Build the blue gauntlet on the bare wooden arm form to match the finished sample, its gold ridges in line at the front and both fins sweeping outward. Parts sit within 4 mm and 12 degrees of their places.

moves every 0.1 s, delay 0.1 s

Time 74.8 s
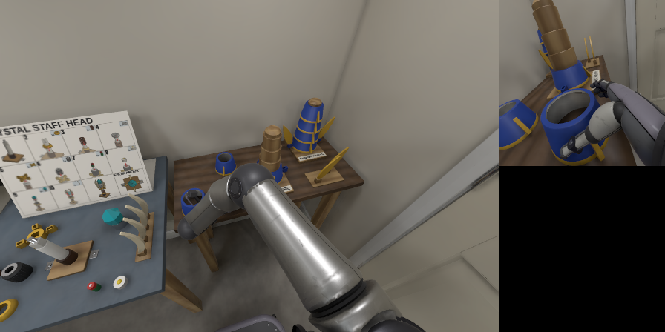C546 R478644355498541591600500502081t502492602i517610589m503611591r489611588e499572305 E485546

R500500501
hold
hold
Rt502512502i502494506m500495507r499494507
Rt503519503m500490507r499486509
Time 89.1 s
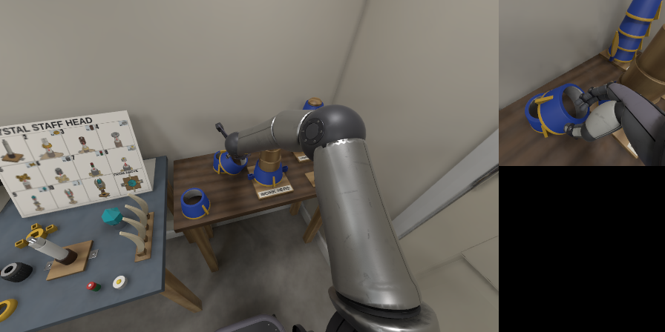C546 R483623383446578532575528559034t513516605i520563606m505563606r491533555e529542306 E485546

R494509502499500500500
R493512503499500499500
R492514504499500499500
R491514505499499499500
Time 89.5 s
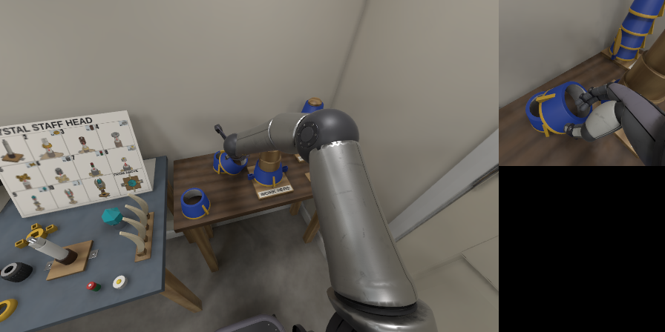C546 R481626385446578531576528559034t513516605i520563606m505563606r491533555e526546308 E485546

R492513504499499499500
R493511503
R495508503
R496505502
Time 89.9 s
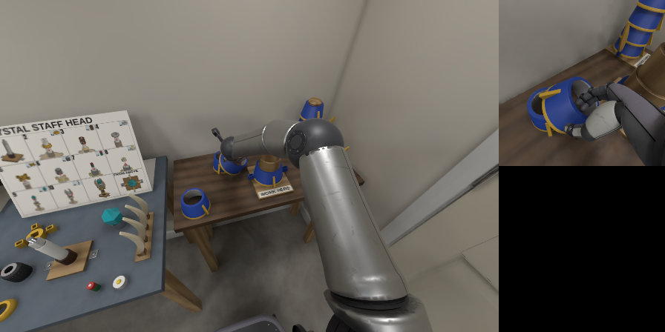C546 R479631386447579530575528559034t513516605i520563606m505563606r491533555e524551309 E485546

R497503501500500500500
hold
hold
hold
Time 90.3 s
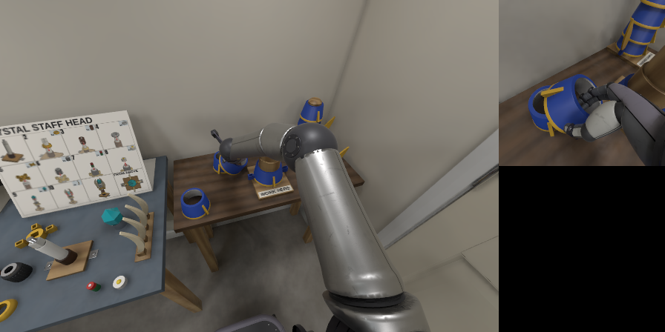C546 R478632387447579530575529559034t513516605i520563606m505563606r491533555e523552310 E485546

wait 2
Rt500505500i500494500m500494500
hold
Rt500505500i500494500m500494500
Rt500504500i500494500m500494500
Rt500504500i500494500m500494500
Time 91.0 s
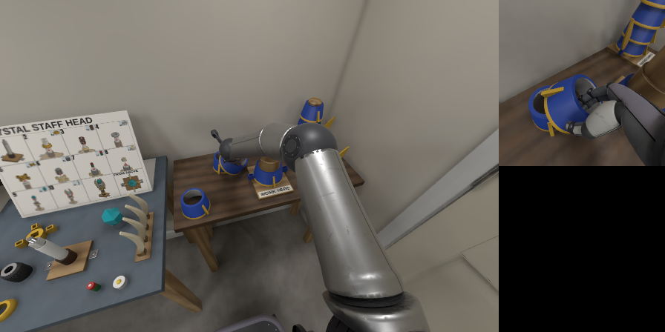C546 R478632387447579530575528559023t513521605i520556606m505557606r491533555e523552310 E485546

Rt500504500i500494500m500494500
Rt500504500i500494500m500494500
Rt500505500i500494500m500494500
Rt500505500i500493500m500494500
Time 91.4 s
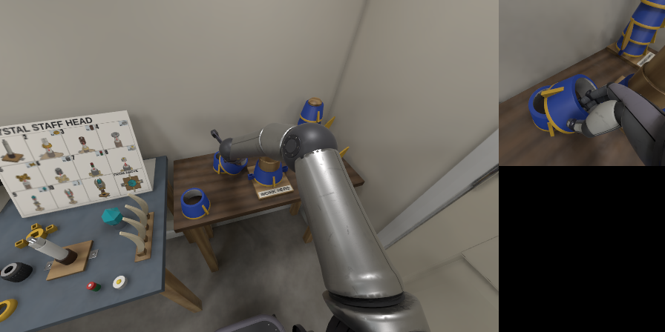C546 R478632387447579530575528559011t513525605i520549606m505549606r491533555e524552310 E485546

Rt500505500i500493499m500494499
Rt500505500m500495499
Rt501510497i499494498m500496498r500501500
Rt503525488i497488494m499490493r500501498
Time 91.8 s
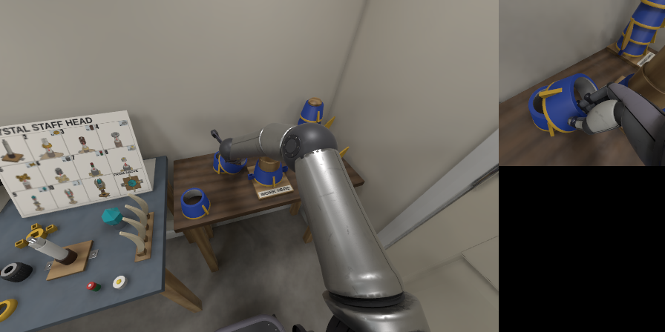C546 R478632387447579530575529559002t512529605i520544606m505543605r491533555e524552310 E485546

Rt506537477i494481490m498484489r500500497
Rt507538474i494481489m498483487r500500498
Rt507538475i493483491m498482488r500500498
Rr500500498
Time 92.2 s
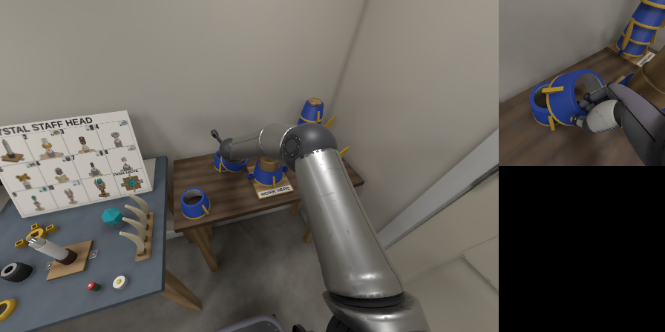C546 R478632387447579530575529559000t512532604i520541604m505542604r491534553e524552310 E485546

Ri494482490r500500498
Rr500500498
hold
R500496498t507538474r500501498
R500492496
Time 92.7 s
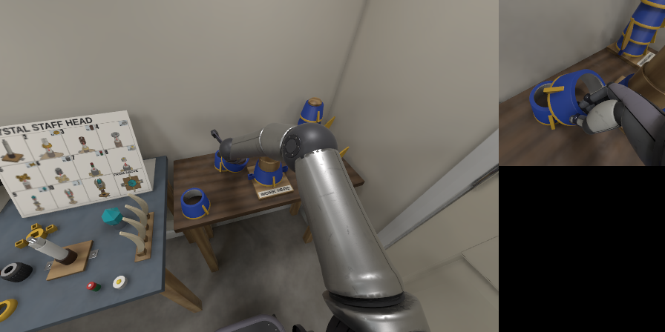C546 R478632387447579530575529559000t512532604i520540605m505542604r491534550e524552310 E485546

R500485493
R500479490r500501498
R500477487499499498500
R500479484497496496500
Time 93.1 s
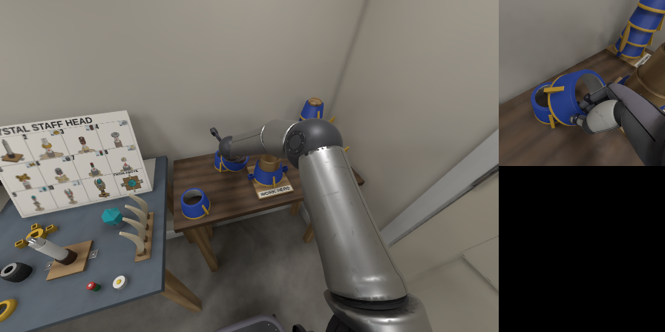C546 R478627385447579530575528559000t512532604i520540605m505542604r491535548e525547308 E485546

R499484483495492493500
R499488484493490490500
R498492486492488488500
R497493487491488488500
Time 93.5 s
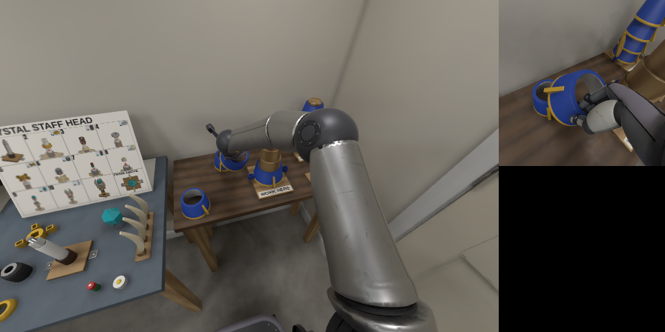C546 R478623379452585520572526564000t512532604i520540605m505542604r491536547e528543307 E485546

R497494487491487488500
R497495486491487487500
R497495486491487487500
R496496487491487487500
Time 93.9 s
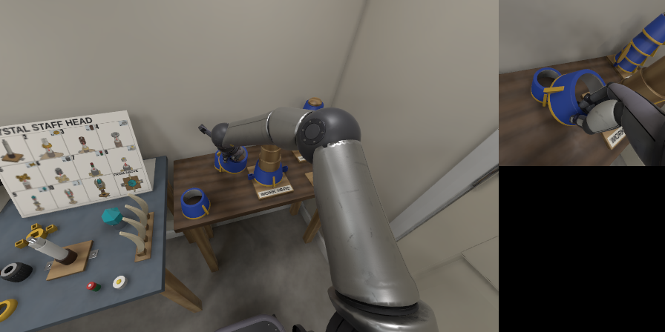C546 R478621374464593504565523572000t512532604i520540605m505542604r491536547e527544307 E485546

R497497487491488488500
R498497488492488488500
R499498488492488488500
R499498488492487488500
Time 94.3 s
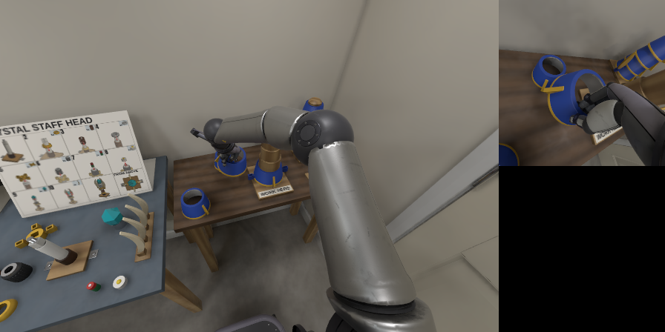C546 R477620370478597489557522579000t512532604i520540605m505542604r491536547e525545307 E485546

R499499487493486490500
R501499487495484493500
R503500487498482496500
R505500487499481498500
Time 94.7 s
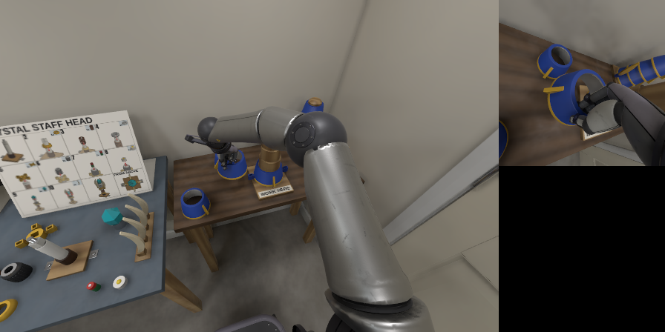C546 R478621365492597478545523586000t512532604i520540605m505542604r491536547e525545307 E485546

R505502486500481500500e515489497
R506503486500481500500t508538474r500501500
R506504486500481500500
R507505486500481500500
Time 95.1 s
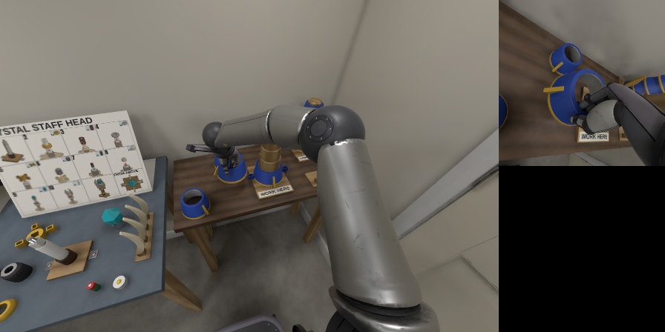C546 R480622361498597477524522595000t512532604i520540605m505542604r491536547e531541306 E485546

R507506487500480500500
R507507487500480500500
R507507488500480500500
R507507489500481500500
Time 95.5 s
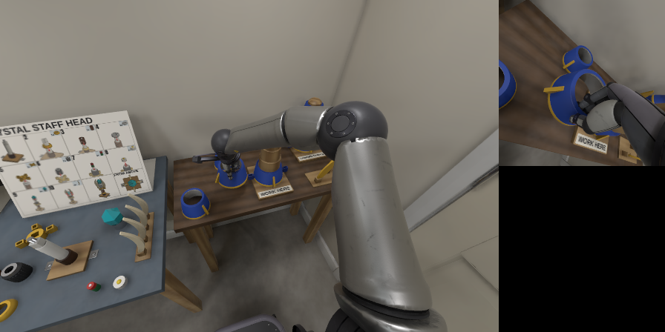C546 R483624357504597477500523597000t512532604i520540605m505542604r491537547e537541305 E485546

R507507490500481500500
R507507492500481500500
R507508493500480500500
R506508493500480500500
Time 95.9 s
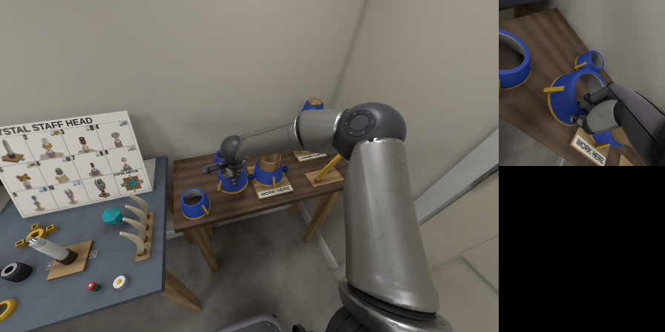C546 R485627354509597479478523595000t512532604i520540605m505542604r491537547e544542306 E485546

R506508494500480500500
R506508494500481500500
R506509495500481501500
R506510495500481500500
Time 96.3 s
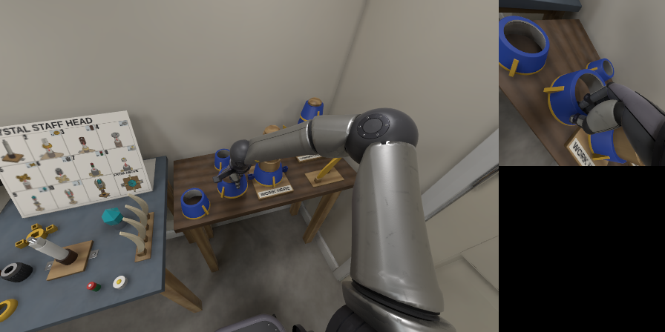C546 R488630352514597482456523587000t512532604i520540605m505542604r491537547e549545306 E485546

R507511496500480500500
R507512496500480500500
R507512497500481500500
R507512497500482500500
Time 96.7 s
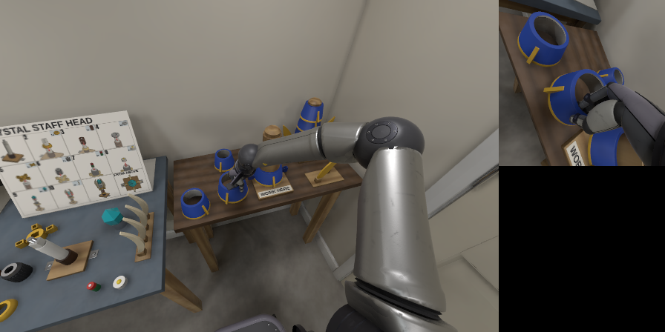C546 R491634351518597485436523574000t512532604i520540605m505542604r491537547e554549307 E485546

R506511498500483500500t509538473
R505510498500485500500
R504508499500488500500
R502506499500491500500
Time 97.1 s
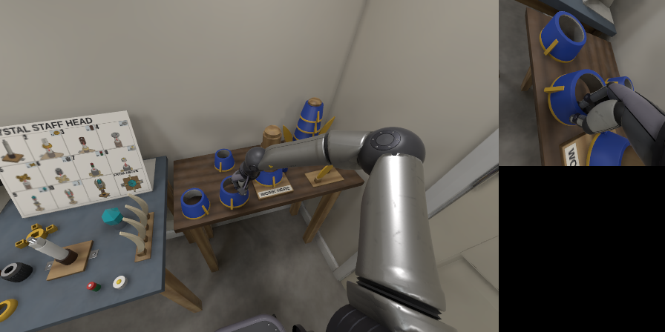C546 R493639350520597489423523559000t513532604i520541605m505542604r491537547e558554307 E485546

R502503500
R500501499500497500500
hold
R499499499
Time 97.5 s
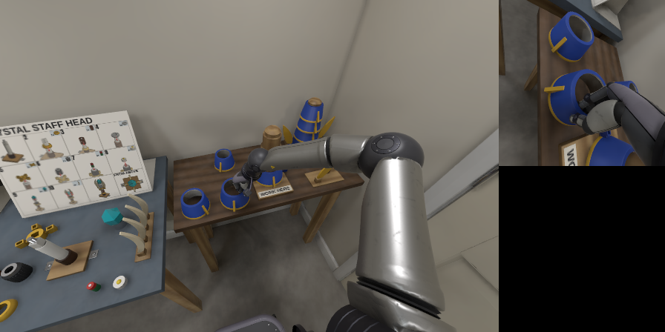C546 R494640350521597490419523554000t513532604i520541605m505542604r491537547e558556308 E485546

hold
hold
R499501499
R499502499500501500500
R499504498
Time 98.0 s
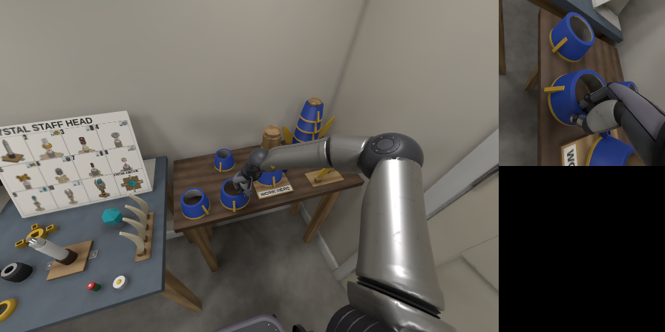C546 R494640350521597490419523554000t513532604i520541605m505542604r491537547e558556308 E485546

R499504498500502500500
R499505498
R499504498
R499504499500501500500
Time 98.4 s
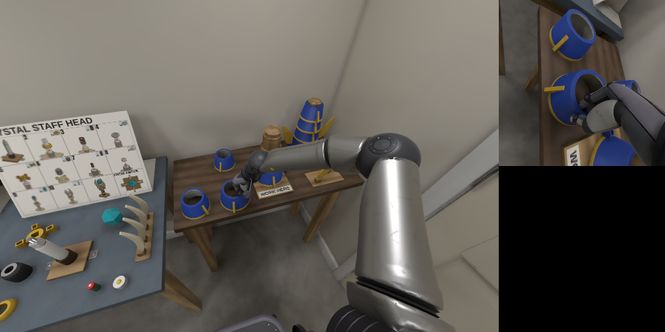C546 R494642350521597490420523555000t513532604i520541605m505542604r491537547e558556308 E485546

hold
R499501499
hold
hold
hold
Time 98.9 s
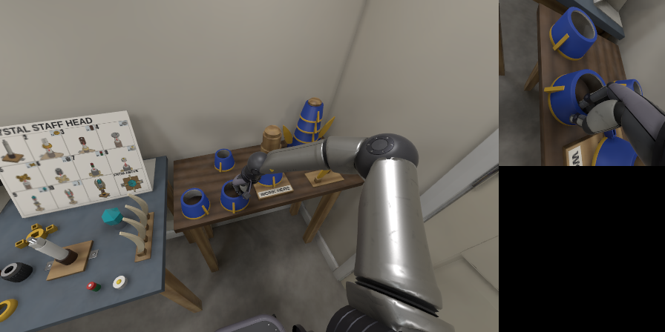C546 R493643350521597490420523556000t513532604i520540605m505542604r491537547e557556308 E485546

hold
hold
R499500498
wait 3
Rt506532481i496487493m499487492
Rt502512496i498495498m500495498
Rt500499500i500501500m500501500
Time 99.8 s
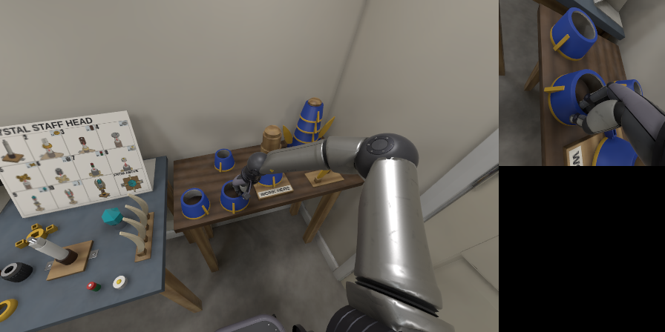C546 R493643350521597490420523556000t513532604i519541605m505542604r491537547e557556308 E485546

Rt500498500i501502500m500502500
Rt500497500i501503500m500504500
Rt500497499i501504500m500504500
Rt500489500i501515500m500513501r500498503
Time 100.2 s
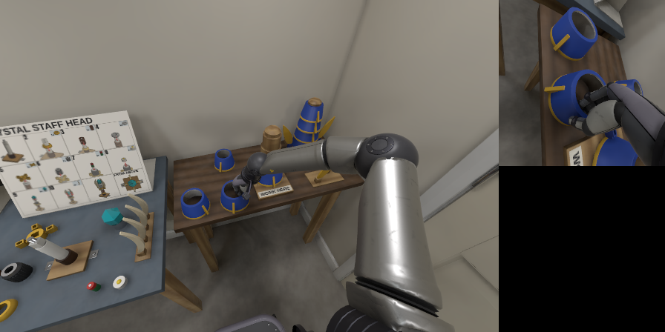C546 R493643350521597490420523556004t512528604i520544605m505545604r491537547e557556308 E485546

Rt500487500i501517500m500517501r500498505
Rt500490501i500515501r500498506
Rr500499505
Ri499504500
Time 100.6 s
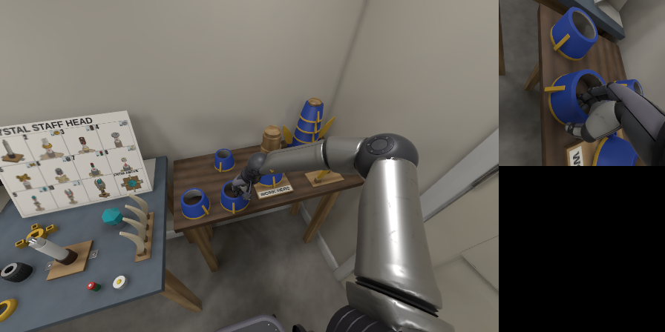C546 R493643350521597490420523556032t512516604i521561606m505561605r491534553e557556308 E485546

Rr500500502
hold
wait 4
R499494499
R499487499
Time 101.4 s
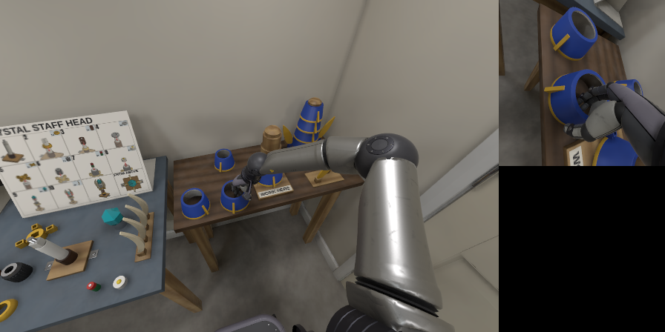C546 R493643350521597490420523556034t512516605i520563605m505562605r491534555e557556308 E485546

R498479499500501500500
R498473498500502500500
R496469496500506500500e500480493
R494468492500511500500
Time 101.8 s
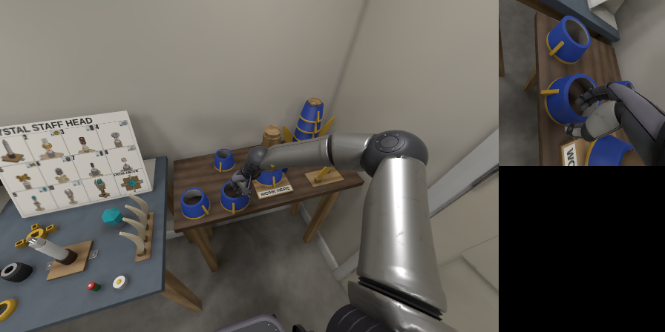C546 R493635349520597489422523558034t512516605i520563605m505562605r491534555e559552306 E485546

R492469487500513499500
R491472484500514499500
R492476483500512500500
R493481484500510500500
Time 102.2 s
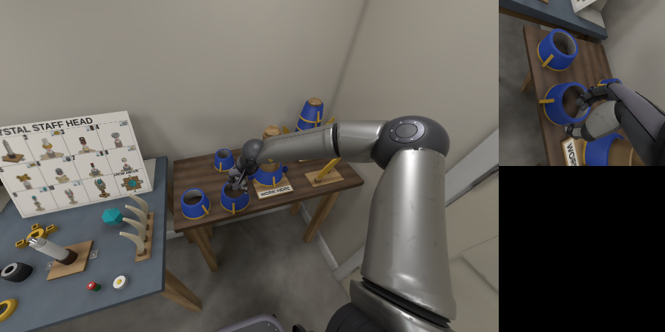C546 R490625345518597486432523570034t512516605i520563605m505562605r491534555e557543303 E485546

R494486487500507500500
R495490489500505500500
R496494493
hold
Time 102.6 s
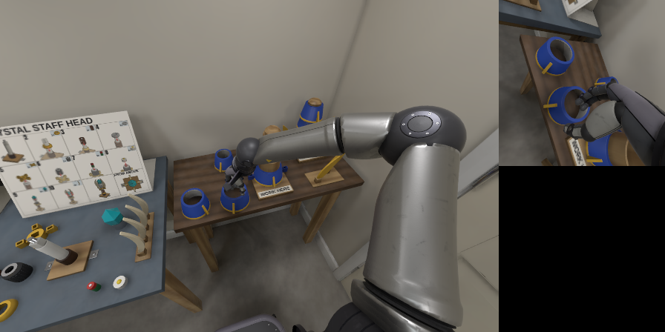C546 R489621341517597485437523574034t512516605i520563605m505562605r491534555e557540301 E485546

hold
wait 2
R499500499499501500500
R499501498499503499500
R499504497498506498500
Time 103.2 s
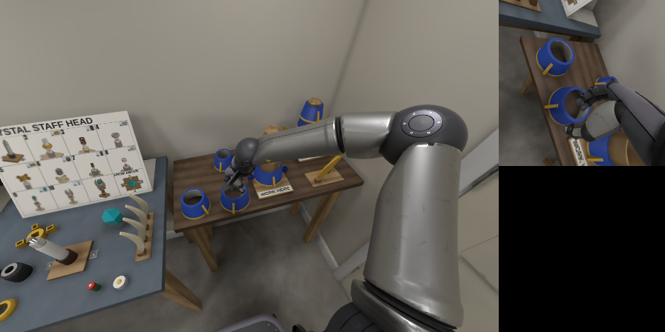C546 R488621341517597484438523575034t512516605i520563605m505562605r491534555e556540301 E485546

R500506495497509498500
R500509494496513497500e492501503
R500511493496516497500
R500514492496520496500e487502505
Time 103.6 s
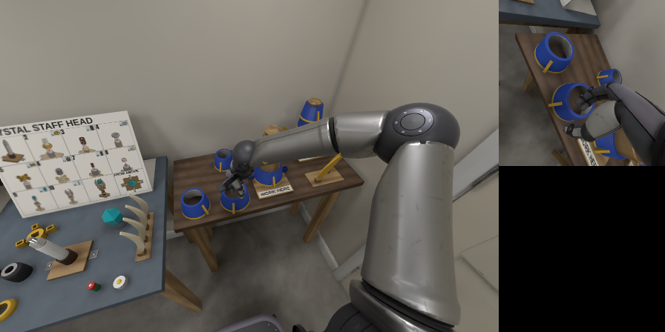C546 R489624339517596477450529582034t512516605i520563605m505562605r491534555e553539302 E485546

R500515492496523495500
R500517491497526494500e482503507
R501518491499529493500
R501519491501532493500e478505507
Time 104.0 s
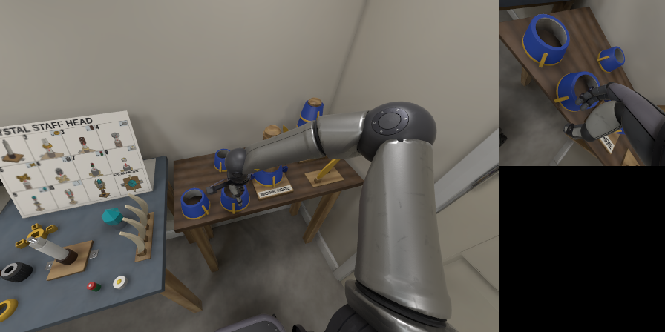C546 R489630336515594468479534591034t512516605i520563605m505562605r491534555e547540304 E485546

R502520491503534493500
R502519492506536493500e475508507
R503519493509537493500
R503518494513537494500e472509506
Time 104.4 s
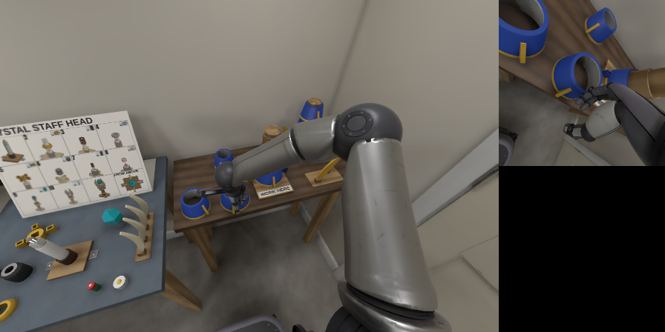C546 R490637333509594468521529593034t512516605i520563605m505562605r491534555e538542306 E485546

R503517495517537495500
R502515495520537496500e471511504
R502512496524536497500
R502510497526534499500e471514502
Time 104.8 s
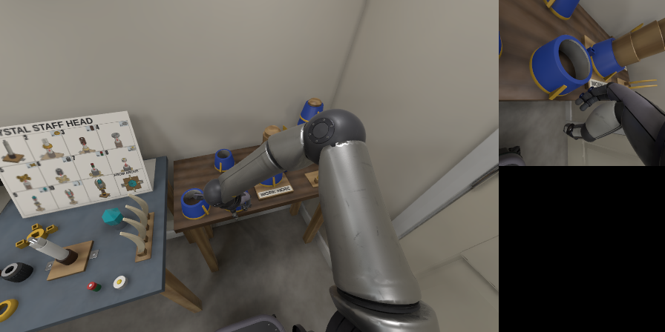C546 R491642332505599484557511581034t512516605i520563605m505562605r491534555e530545308 E485546

R501507498529531501500
R500505497531529503500e472515500
R498502497533526504500
R497500496533524506500
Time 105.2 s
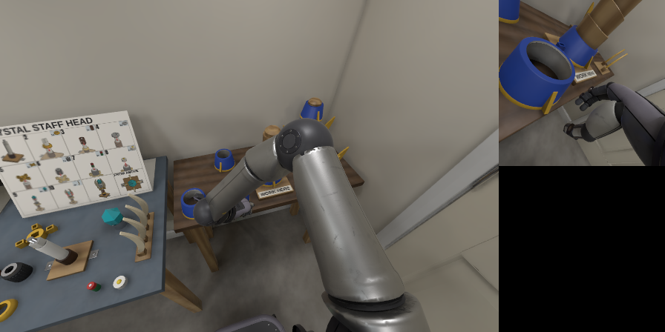C546 R491645333504597522585485550034t512516605i520563605m505562605r491534555e518550308 E485546

R495498496533520508500e474514497
R494496495533517510500
R494495494532515511500
R493494493530512512500
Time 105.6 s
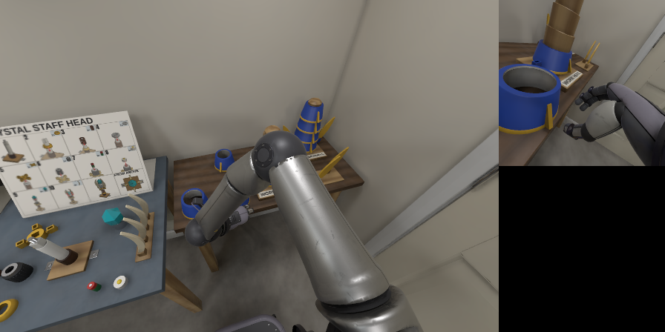C546 R489644333503582557596481522034t512516605i520563605m505562605r491534555e509555306 E485546

R493494492527510512500
R493494492525508512500e484512495
R493494492522506511500
R494494493519504510500
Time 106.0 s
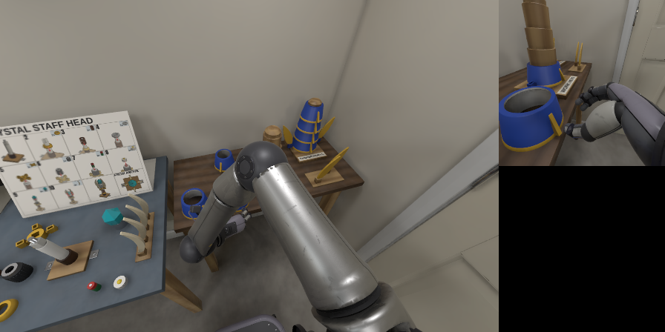C546 R487641331500561580599490507034t512516605i520563605m505562605r491534555e503559305 E485546

R495495493516503509500
R496496494513502507500
R497497495509502505500
R498498497506501503500
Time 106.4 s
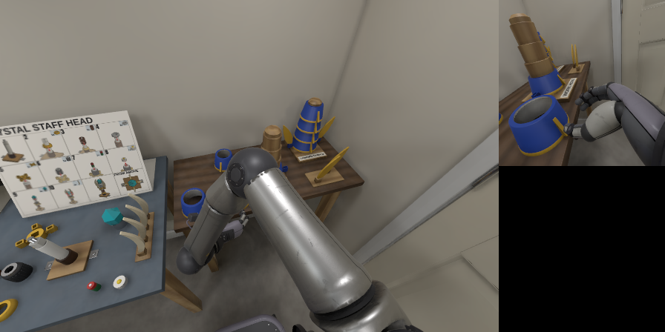C546 R485639329498546589600498503034t512516605i520563605m505562605r491534555e499560303 E485546

hold
hold
R500499500
hold
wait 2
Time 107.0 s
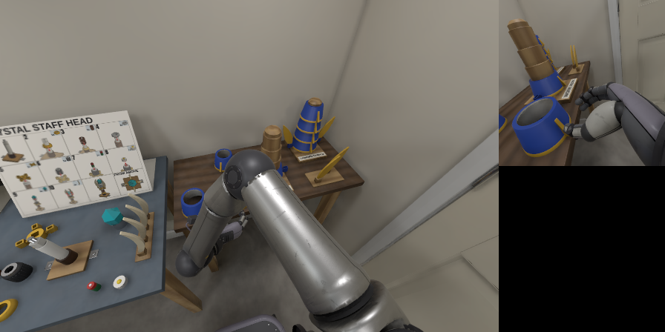C546 R485638329498544590600500503034t512516605i520563605m505562605r491534555e499561303 E485546

hold
hold
R500499500
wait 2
R500503500
R500507501500501500500
R499512502500502500500
R498516504
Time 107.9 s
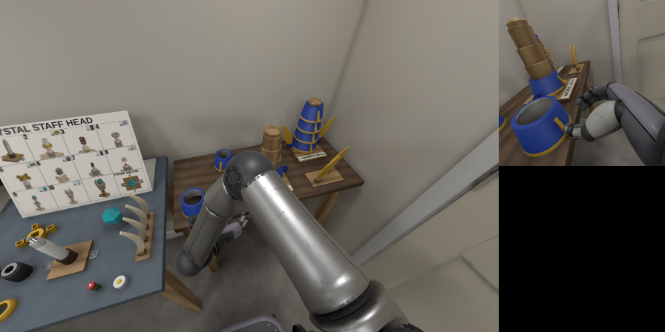C546 R485641330499544590600500502034t512516605i520563605m505562605r491534555e498563303 E485546

R497518507500503500500
R497519509500503500500
R497518512500503500500
R497515513
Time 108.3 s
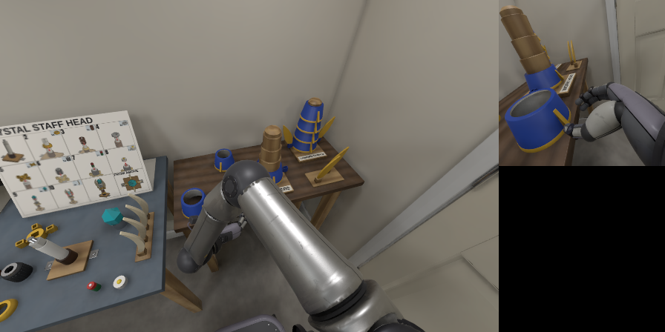C546 R484647333502544590600500498034t512516605i520563605m505562605r491534555e497569303 E485546

R499511514500501500500
R499507513
R500505511
R500503508
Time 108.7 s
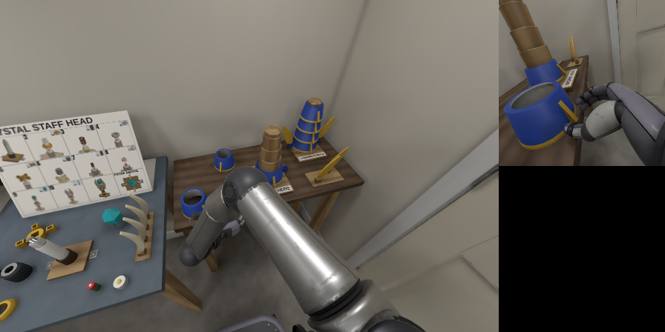C546 R484651337503544590600500497034t512516605i520563605m505562605r491534555e497572303 E485546

R501501504
hold
R500499500
hold
hold
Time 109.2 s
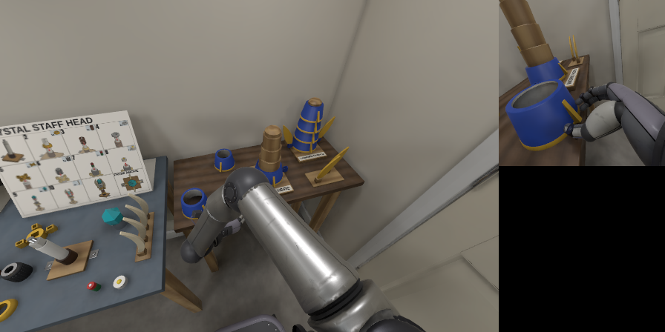C546 R484651339503544590600500497034t512516605i520563605m505562605r491534555e497572304 E485546

Rt500506500i500496500m500495500
hold
Rt500506500i500496500
Rt500505500i500496500m500495500
Rt500505500i500496500m500495500
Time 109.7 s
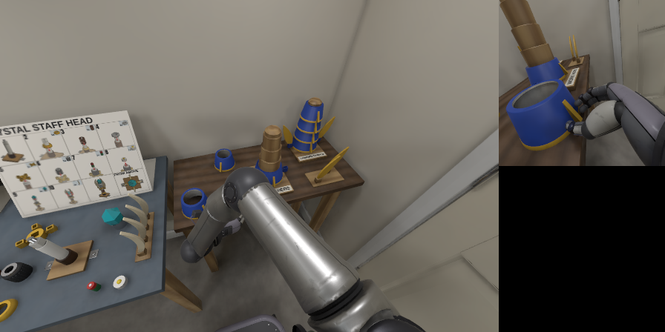C546 R484651339503544590600500497024t513522605i520559605m505557605r491534555e497572304 E485546

Rt500504500i500496500m500495500
Rt500505500i500496500m500495500
Rt500505500i500496500m500495500
Rt500505500i500496500m500495500
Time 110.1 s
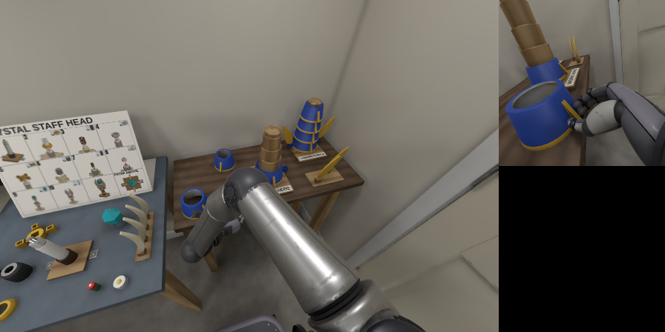C546 R484651339503544590600500497013t513527605i520554605m505551605r491534555e497572304 E485546

Rt500505500i500495500m500495500
Rt500505500i500495500m500495500
Rt500500499i500495500m500500499
Rt500500499i500495500m500500499
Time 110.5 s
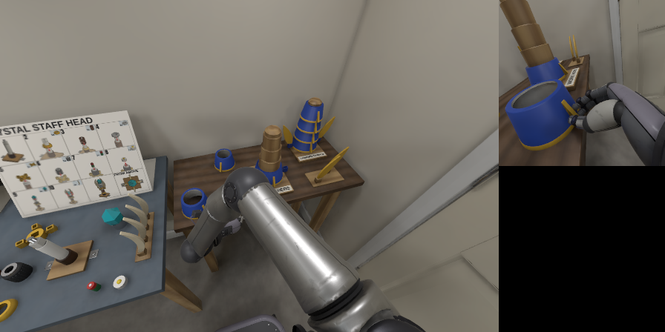C546 R484651339503544590600500497006t513530605i520549605m505548606r491534555e497572304 E485546

Rt500505499i500499500m500497499
Rt502522492i498493497m499490496r500500499
Rt504536482i497486493m498483491r500500497
Rt507543472i495480489m498478487
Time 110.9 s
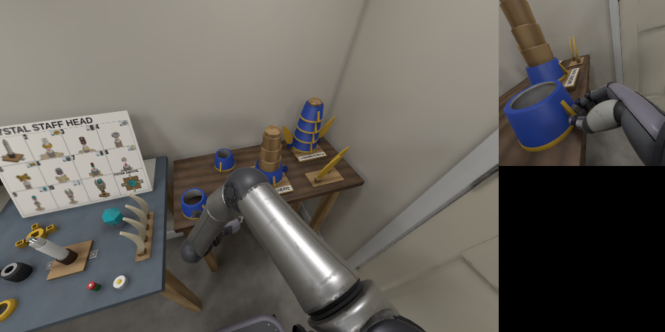C546 R484651339503544590600500497003t513531605i520547605m505547606r491534555e497572304 E485546

Rt507541472i495480489m498478486
Rr500500498
R500497499r500500498
R500495499t507540473r500500498
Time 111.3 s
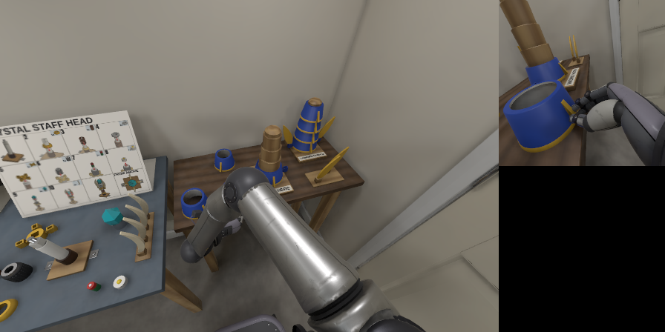C546 R484651339503544590600500497001t513533604i520547605m505547606r491534552e497572304 E485546

R500493500
R500492500r500501498
R500492500
R500492500
